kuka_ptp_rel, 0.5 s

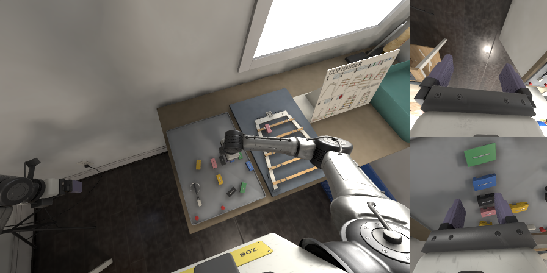R joints 33 43 -71 113 45 -85 -25, 366 -183 68, 0 0 -100, -100 -1 0, 60. L joints 3 68 -11 112 67 -91 24, 386 471 211, 0 0 -100, 0 -100 0, 94. Torso joints 517. Base. Head -18 69. Camera 213 -17 800, 35 -11 -93, -31 -95 0

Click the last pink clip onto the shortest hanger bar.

R: PTP_REL {A1 -1.03, A2 -8.95, A3 -3.05, A4 -3.04, A5 -4.76, A6 -2.51, A7 5.19}
L: PTP_REL {A1 0.00, A2 -0.03, A3 -0.02, A4 0.06, A5 -0.01, A6 -0.01, A7 0.06}
